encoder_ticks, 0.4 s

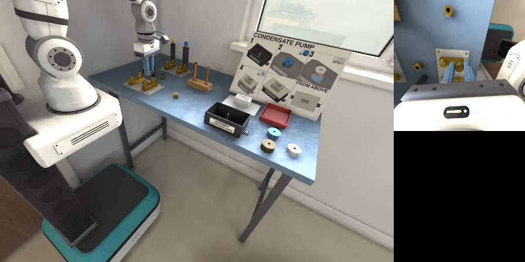R joints 11 6 142 0 32 -112, 362 -60 903, 0 0 -100, -98 -18 0, 22. Torso joints 454. Camera -177 -624 1222, 67 36 -64, 54 -84 9
2176,2114,3663,2050,2415,778,22,454

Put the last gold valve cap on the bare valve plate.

2089,2108,3673,2050,2412,656,19,454
